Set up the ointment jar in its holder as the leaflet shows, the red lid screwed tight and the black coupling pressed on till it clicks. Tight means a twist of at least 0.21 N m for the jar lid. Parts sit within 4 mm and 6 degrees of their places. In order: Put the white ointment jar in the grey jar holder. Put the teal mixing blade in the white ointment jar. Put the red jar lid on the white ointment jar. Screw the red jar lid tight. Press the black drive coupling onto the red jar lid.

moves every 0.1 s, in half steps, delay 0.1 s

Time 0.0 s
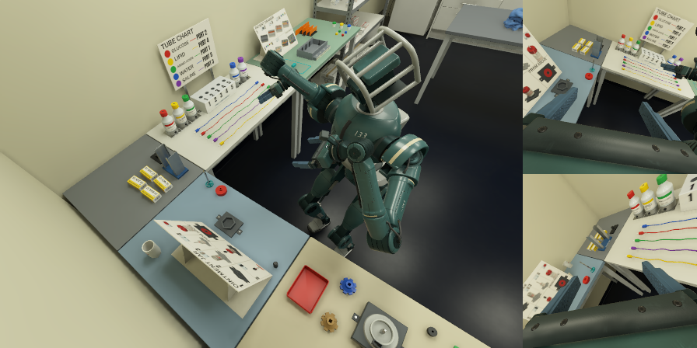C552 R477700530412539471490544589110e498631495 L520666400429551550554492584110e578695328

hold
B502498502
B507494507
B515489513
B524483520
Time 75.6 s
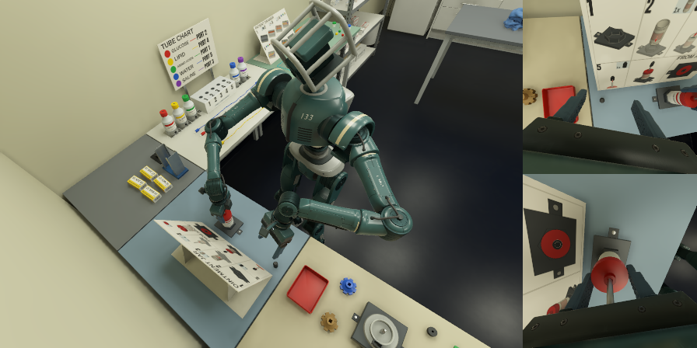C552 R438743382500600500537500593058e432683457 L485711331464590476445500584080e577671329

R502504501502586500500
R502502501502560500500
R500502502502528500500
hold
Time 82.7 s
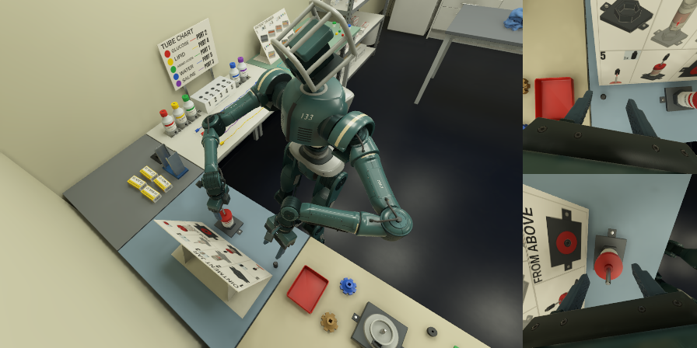C552 R437730382499600501529499596075e430678457 L488725333467591474439500579056e579675330

R475420539502480510500 L521592509501488498500
R461434559504470516500 L516584506500490500500
R452448572503464520500 L512564505500492500500
R449458578503462520500 L507542504
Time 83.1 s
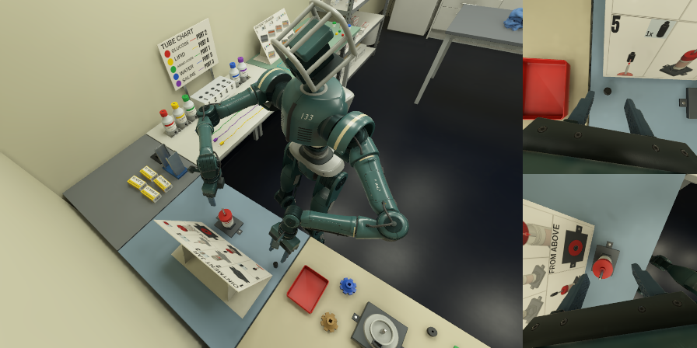C552 R431715391490600501512500599075e425669463 L492743334470591472432500573054e580681332

R445468584501458522500 L502520501500498500500
R444476582499456523500
R444482582498456523500
R444484582496458524500
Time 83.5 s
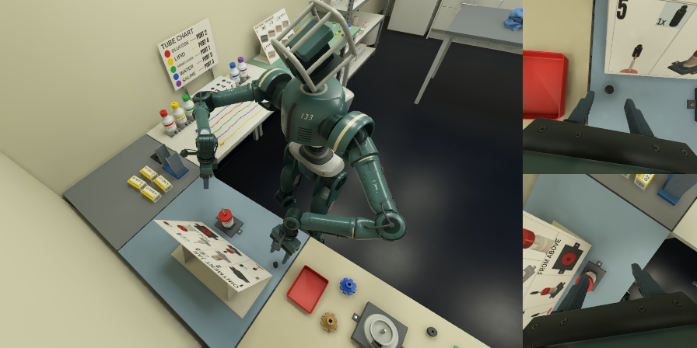C552 R420708409475597495481500598075e419664482 L493747335470591472431500572054e580683333

R447482579493460522500
R454482571492462518500
R466486554495470514500
R478490534496482509500
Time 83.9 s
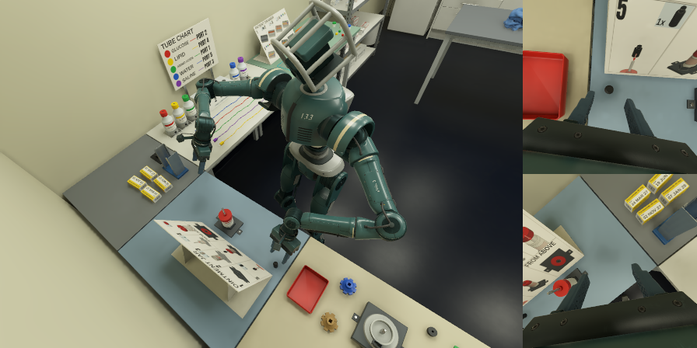C552 R409705424464591481454500589075e419663507 L493747335470591472431500572054e580683333

R489496515499492504500
hold
R500500500
R500500500500500500500
L500502500
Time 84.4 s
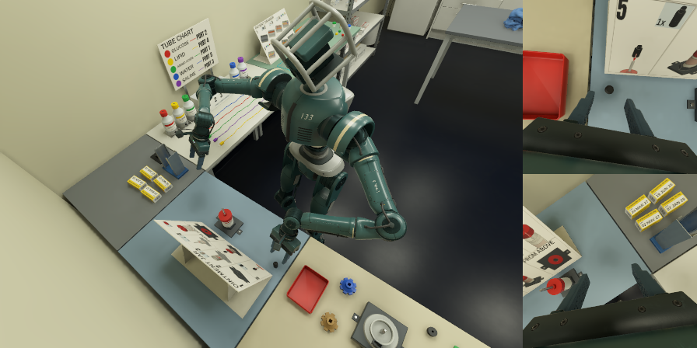C552 R407704427462590478449500586075e420663514 L493747335471591472431500572054e580683333

L498512499
L495526495
L492536492
L491538490e484510502
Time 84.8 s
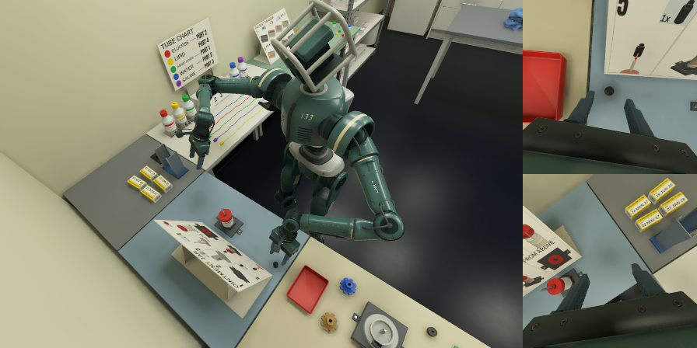C552 R407704427462590478449500586075e420663515 L492751334470591472431500572054e580684333

L491540490
L489536488500500500460
L492534492500500498460
L492524494500500500460
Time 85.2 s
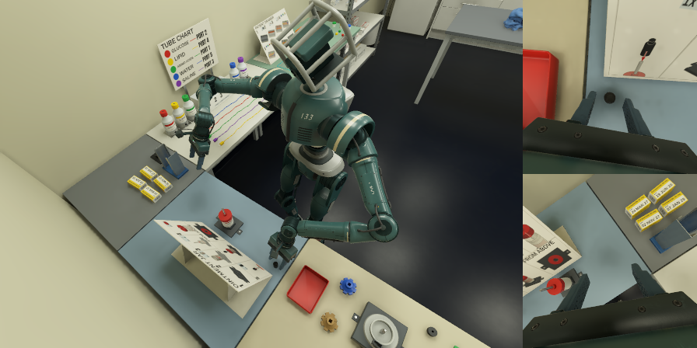C552 R407704427462590478449500586075e420663515 L490759331471591472431500572044e577687333

L495514497500500500460
hold
hold
hold
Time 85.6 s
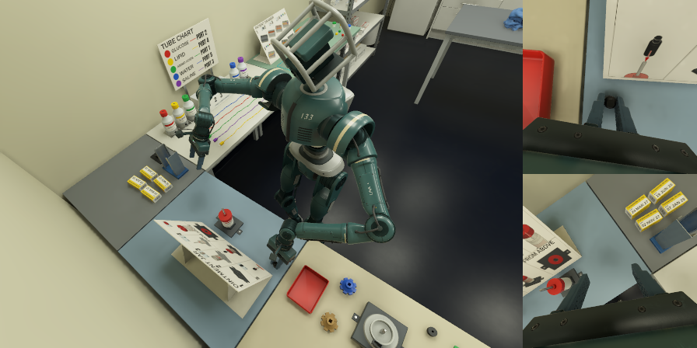C552 R407704427462590478449500586075e420663515 L489761331471592472431500572019e575689334

hold
L500482500
L497462503
L485440514500504500500
L472430530500508500500
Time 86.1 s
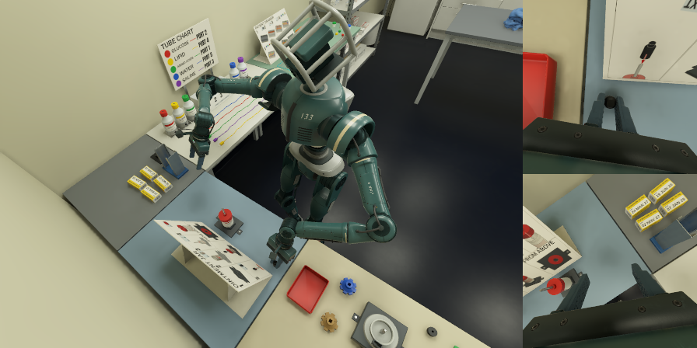C552 R407704427462590478449500586075e420663514 L489757331471591472431500572019e576687333

L456426546500514500500
L446428557500516500500e449486492
L442432564500518500500
L440436566500520500500
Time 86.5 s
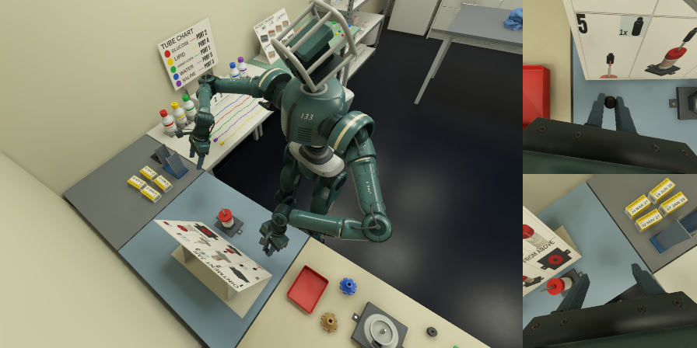C552 R407704427462590478449500586075e420663514 L480742340468591474437500578019e569685332

L437440569502520500500
L435444570500520500500
L433450572500522500500
L433456572500522500500
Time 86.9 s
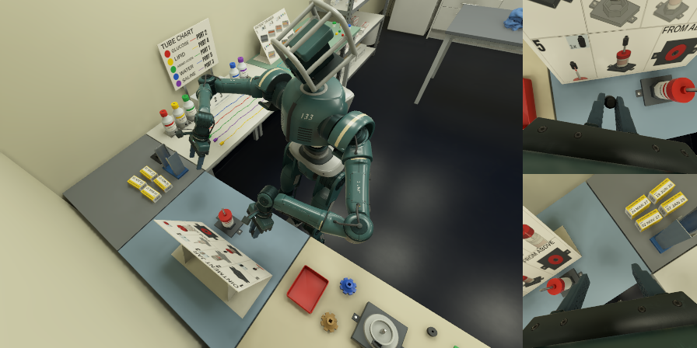C552 R407704427462590478449500586075e420663514 L467729354465592479449500586019e553683332

L430458575500522500500
L431464577500522500500e413482530
L431470577500522502500
L437476571500520502500
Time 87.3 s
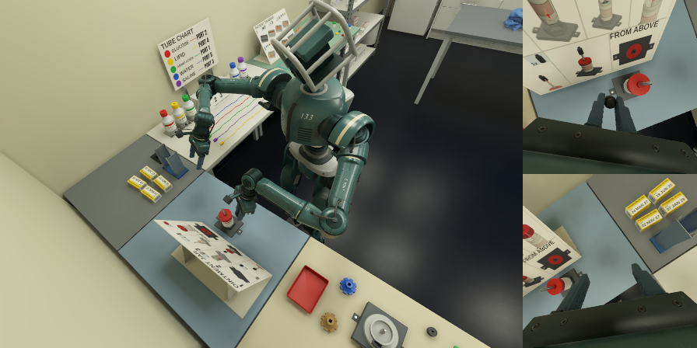C552 R407704427462590478449500586075e420662514 L453721370463592485464501593019e535681337

L452484555500516500500
L468490537500510500500
L484496518
L495498505500502502500
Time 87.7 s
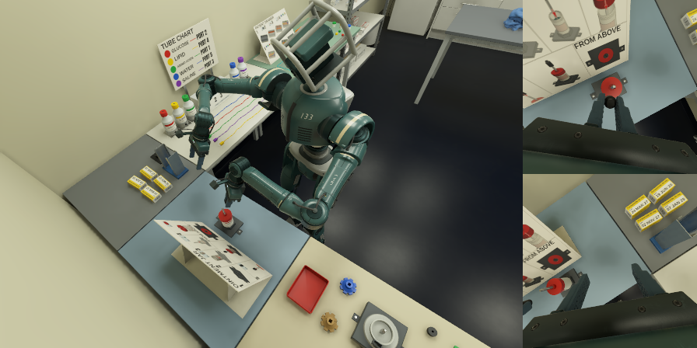C552 R407704427462590478449500586075e420662514 L442717382461592490475501597019e523679344

hold
hold
hold
L484506496
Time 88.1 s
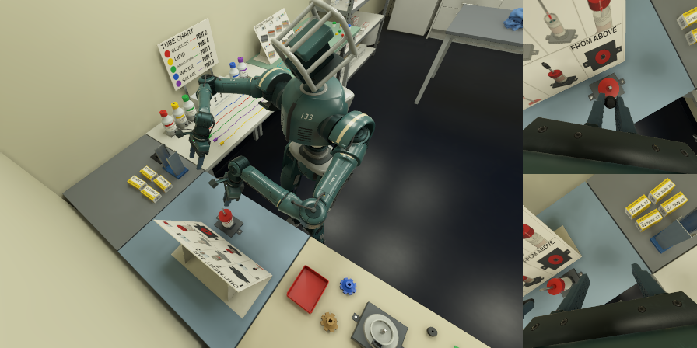C552 R407704427462590478449500586075e420662514 L442717383461591490476500597019e523679344

L471510493
L471516493500500502500
L480518495
L488520495
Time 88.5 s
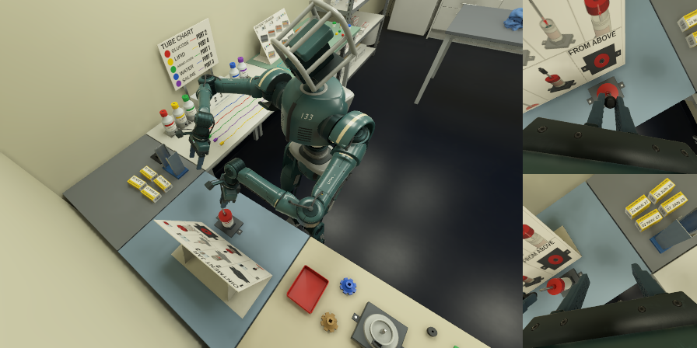C552 R407704427462590478449500586075e420662515 L437719382460591490476500597019e521679346

L495518497
L498520500
L500518502
hold
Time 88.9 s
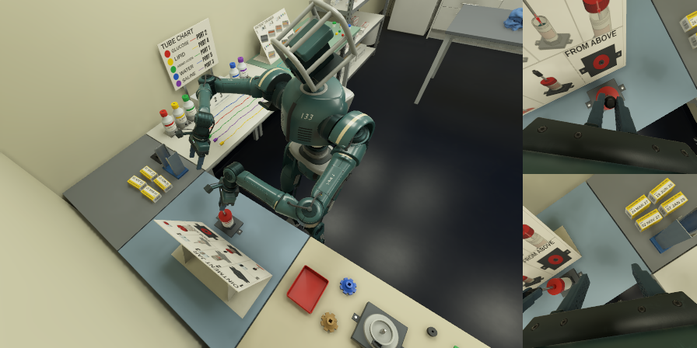C552 R407704427462590478449500586075e420662515 L436723381460591490476500597019e521681346

L502506500
hold
hold
L502512500
L501516498
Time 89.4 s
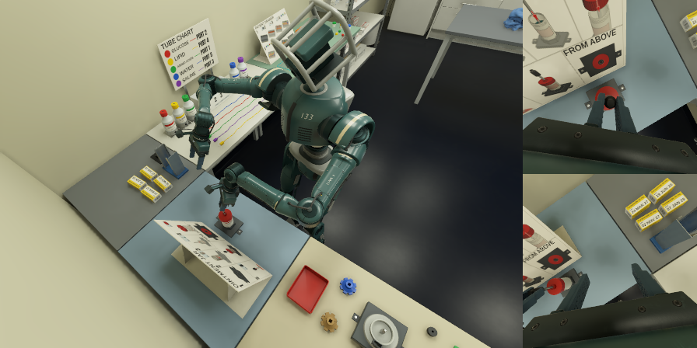C552 R407704427462590478449500586075e420662515 L436724381459591490476500597019e521682346

L501520498
L500520500
L502524500501500498500
L502528500
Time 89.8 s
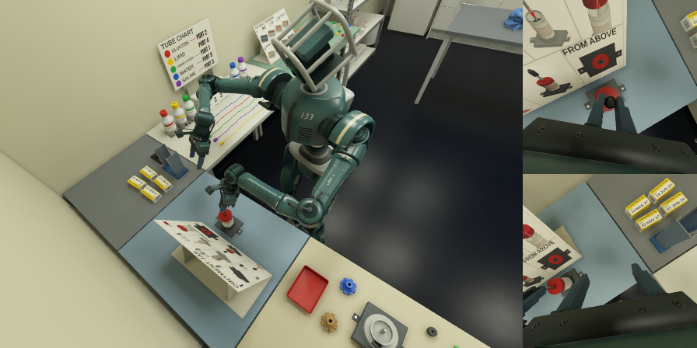C552 R407704428462590478449500586075e420662515 L436725381459590490476500597019e521682347

hold
hold
hold
L504508499
L504498499
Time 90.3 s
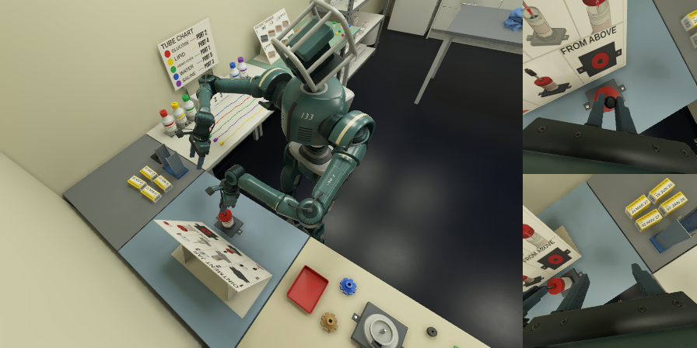C552 R407704428462590478449500586075e420662515 L436726381458590491476499597019e521683347

L501484498
L500472500
L500468500
L500476500
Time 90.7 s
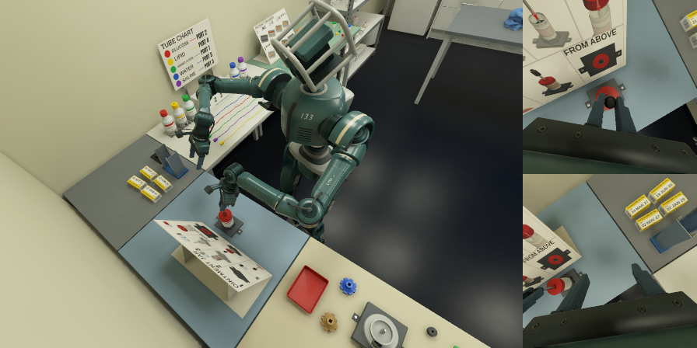C552 R407704427462590478449500586075e420663515 L436723381460591491476499597019e521682346

L498486500
L500494500
hold
hold
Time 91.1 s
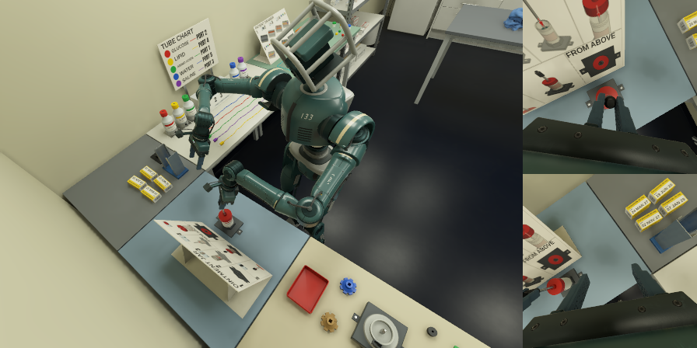C552 R407704427462590478449500586075e420662515 L436720381460591491476499597019e520680346

hold
L500512500
L500524500
L500530500
L500524500
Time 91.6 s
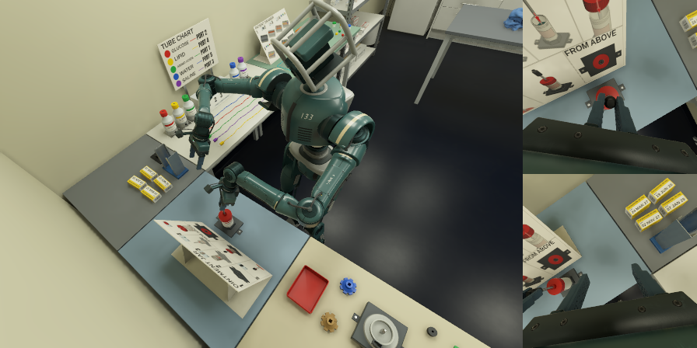C552 R407704427462590478449500586075e420662515 L436723381460591491476499597019e521681346

L500514500
L500506500
hold
hold
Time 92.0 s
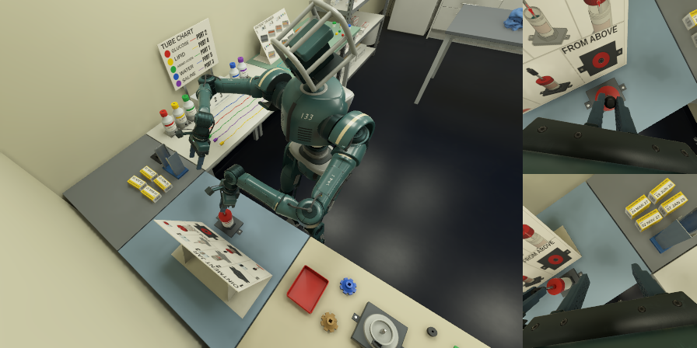C552 R407704427462590478449500586075e420662515 L436726381460591491476499597019e521683347

L500500500500500500531
hold
hold
hold
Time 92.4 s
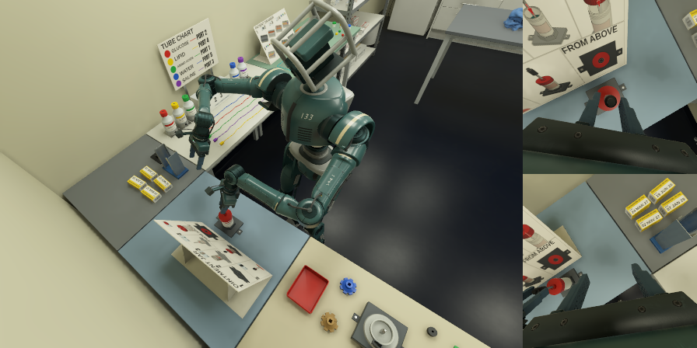C552 R407704427462590478449500586075e420662515 L436726381460591491476499597039e521683347

hold
hold
L502496501
L507482502
L515466502
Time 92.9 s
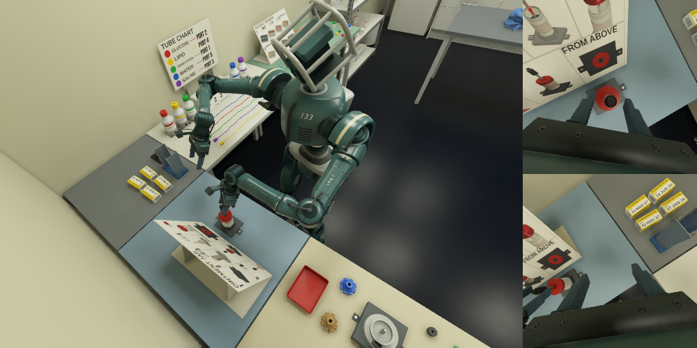C552 R407704427462590478449500586075e420662515 L436726381460591491476499597050e521683347

L524444504
L531428507
L535420508
L535422508
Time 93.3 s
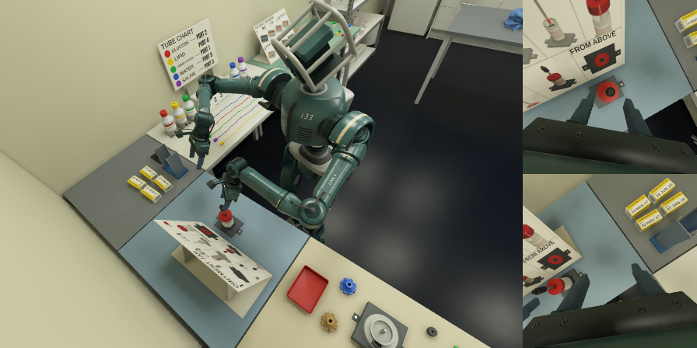C552 R407704427462590478449500586075e420662515 L441715382460591491476499597050e522678344

L526438506
L517458504
L509480502
hold
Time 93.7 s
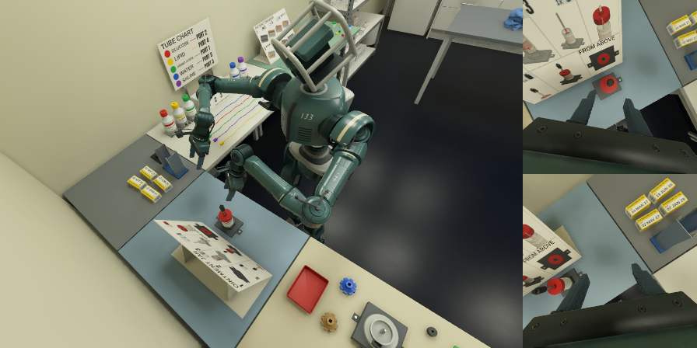C552 R407704427462590478449500586075e420662515 L447701383460591491476499597050e524672342

L500500500
hold
hold
hold
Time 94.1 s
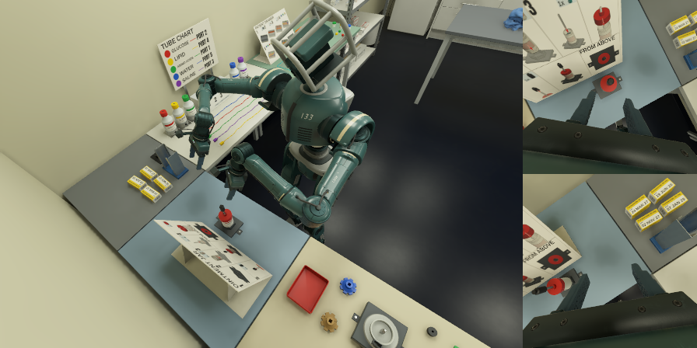C552 R407704427462590478449500586075e420662515 L447701383460591491476499597050e524672342

hold
hold
hold
hold
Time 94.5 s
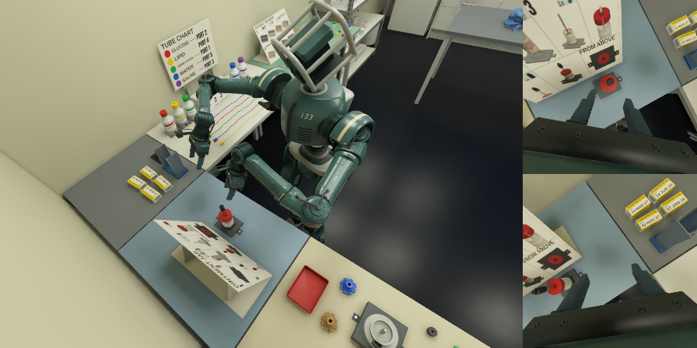C552 R407704427462590478449500586075e420662515 L447701383460591491476499597050e524672342

done
